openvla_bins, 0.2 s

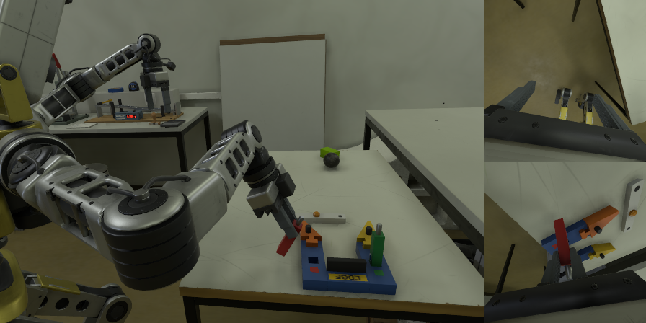R 102 134 625, 49 83 27, 33 -47 82, 19. L -292 -189 1077, 6 94 35, 68 22 -70, 110. Base. Camera 1169, -6 -94 -35

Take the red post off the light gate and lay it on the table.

120 133 131 142 127 153 0 128 128 128 128 128 128 255 128 128 128
